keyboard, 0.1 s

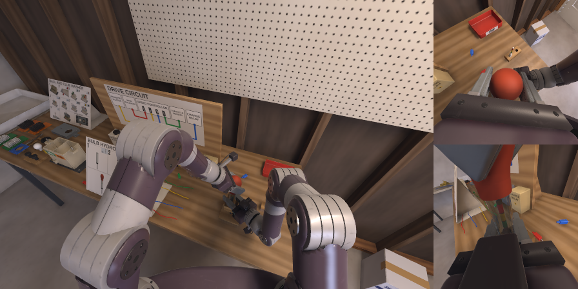R 54 737 430, -61 15 78, 79 0 62, 33. L 81 625 416, 61 76 22, 33 0 -94, 55. Base. Camera 882, 0 70 72, 100 0 0

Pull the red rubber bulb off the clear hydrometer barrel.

R> x33 L> r3 x10
